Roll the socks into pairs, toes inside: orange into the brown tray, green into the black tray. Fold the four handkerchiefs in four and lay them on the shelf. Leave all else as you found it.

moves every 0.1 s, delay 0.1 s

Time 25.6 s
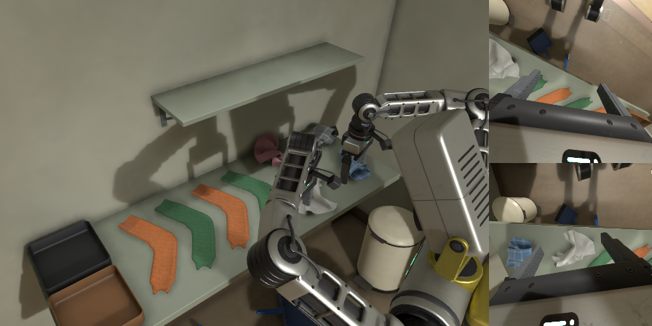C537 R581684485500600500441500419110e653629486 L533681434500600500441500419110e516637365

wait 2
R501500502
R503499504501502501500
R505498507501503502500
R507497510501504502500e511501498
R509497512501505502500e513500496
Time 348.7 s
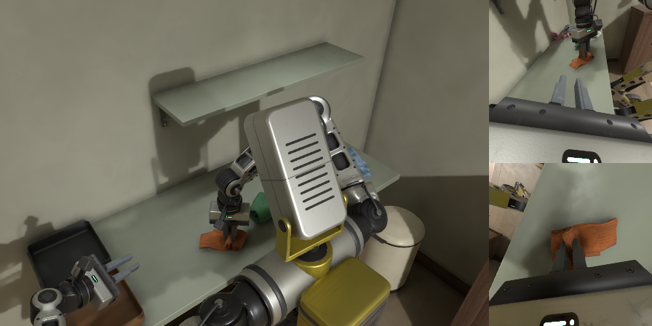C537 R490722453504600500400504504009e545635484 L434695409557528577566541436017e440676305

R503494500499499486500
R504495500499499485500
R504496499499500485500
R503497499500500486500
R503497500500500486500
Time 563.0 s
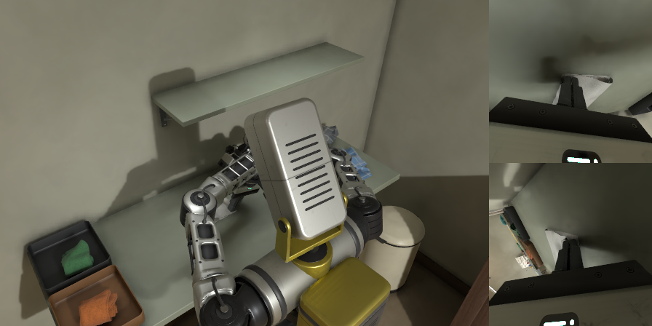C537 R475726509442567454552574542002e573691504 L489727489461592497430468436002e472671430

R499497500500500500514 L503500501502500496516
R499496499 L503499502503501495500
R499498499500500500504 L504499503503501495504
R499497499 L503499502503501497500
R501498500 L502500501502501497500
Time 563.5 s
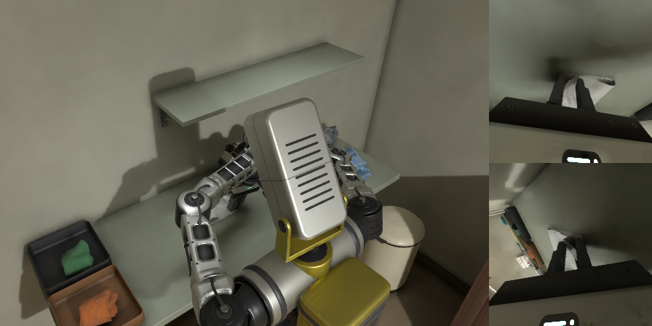C537 R475725509442567454552574542020e572691504 L491727490469595503426478436022e469671428

R505498503 L504500503504501495500
R509498506 L507499505506502493500
R511496509501500498500 L508497505506503492500e488497495
R512493509503500496500 L508494504506503491500
R510489508505500493500 L507485496506502492500
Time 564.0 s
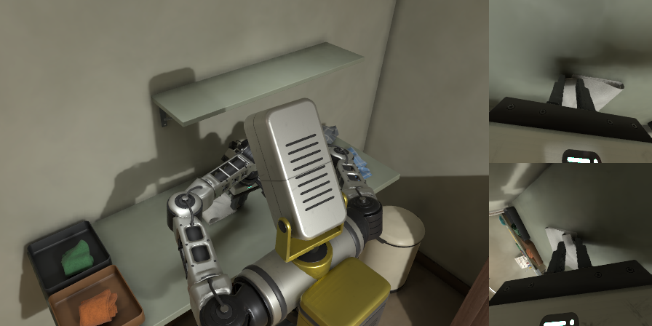C537 R480722513444571456555571544020e575689505 L495724492483597514422495438022e463671426

R507485506507500491500 L506477487504501494500
R505483503509500488500 L503473477502501497500
R503484502510500487500 L500475471
R501489501507500492500 L499485479
R501496501502500497500
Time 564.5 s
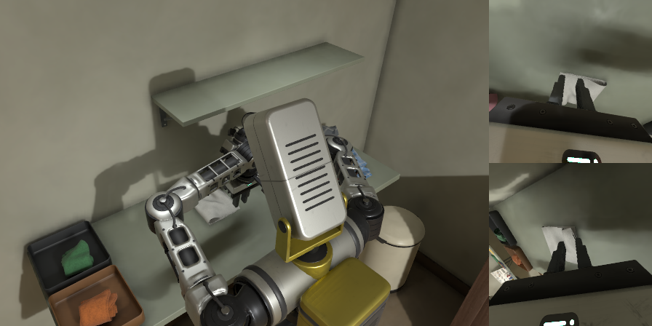C537 R482715515458585467566553553020e571679505 L496713481487597518421501439022e453665420

hold
hold
R498500498501500499500 L495498493500502500500
R497500496502500497503 L489496485499505500500
R496499493504500495500 L483494477499508500500
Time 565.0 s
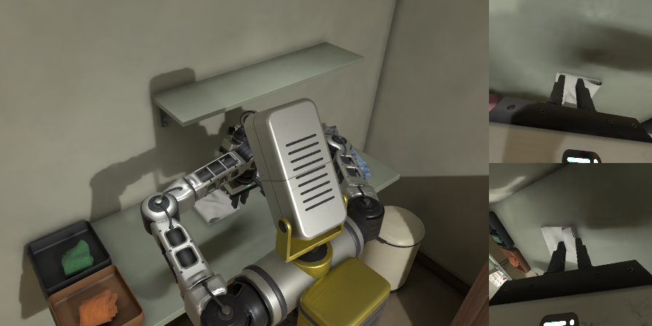C537 R481715514461587469568550554023e570679505 L493712477488598518418500443022e449665418

R496500491505500494500 L479493471498511499503
R495500490505500493500 L476493468498512499500e469496472
R494500489505500493505 L476494468498512499500e471498471
R494500488505500494500 L476495469498512499500e473502470
R493501488506500494500 L475496469498512500500
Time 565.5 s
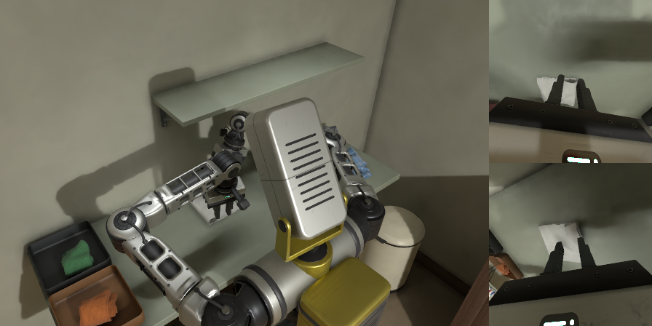C537 R478715508472594478573535558028e564674505 L480709459493598517407500463025e433665402

R492501487505500493500 L475497469499512500500
R492500486505500493500 L475498469499512500500
R491502485505500494500 L474498470500512500500
R490503484504500494503 L474498470500513500503
R489503483504500494500 L474499470500513500500
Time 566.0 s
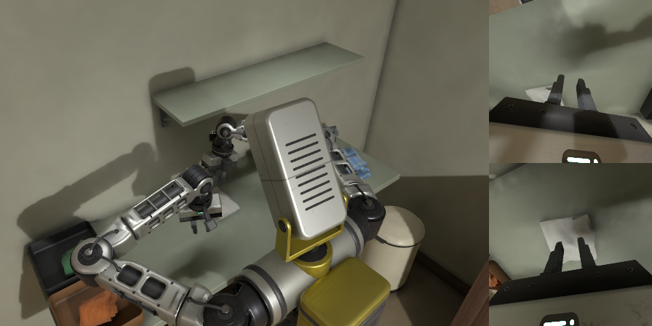C537 R473716499484598487577520561031e555671502 L466707442498598519401500487028e422669381

R488503483505500494500 L474499471500512500500
R488504482505500494500 L474499471501512500500
R487504481505500494500 L473499470501513500500e495504453
R486505479504500494500 L473499470500513500500
R486505479504500494503 L474499472500512501500
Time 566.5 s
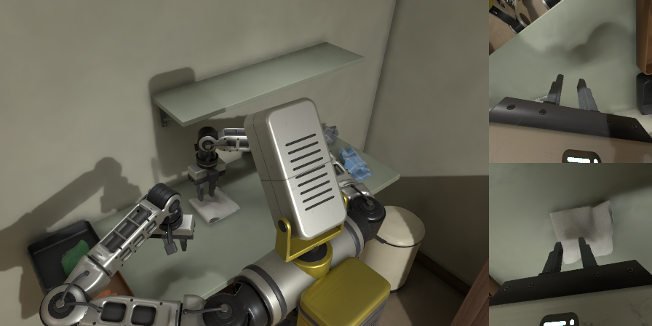C537 R467718490495600496578507562031e542668497 L453707427502598520400500509028e418672355

R488505483504500496500 L479500477500510501503
R491503488503500497500 L485500484500507500500
R496501494 L492500492
L497500498500501500500
hold
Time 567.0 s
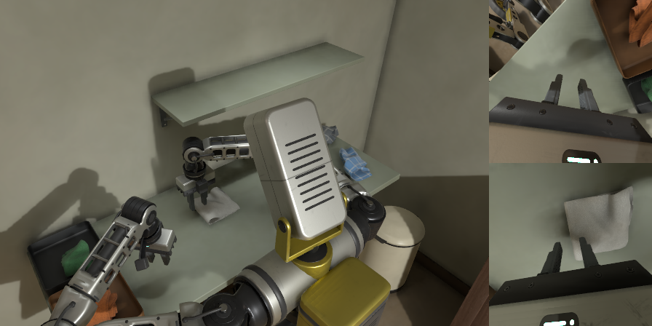C537 R463719484500600500578500562034e535668493 L446707419504598520402500520031e419674343

hold
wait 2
R500504501
R500507501
R501510502
R501512503
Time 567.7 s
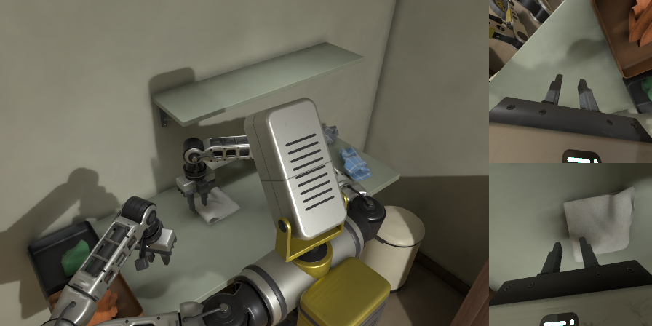C537 R463722485500600500578500562034e535669493 L446707419504598520402500520031e419674343

R501514503
R501513503
R501510502
R500508502
hold
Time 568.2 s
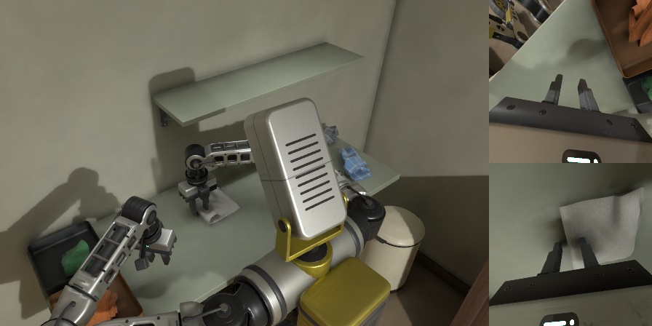C537 R464728486500600500578500562034e536672494 L446707419504598520402500520031e419674343

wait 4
R500501500
hold
R500502500
R500502500500501499496
hold
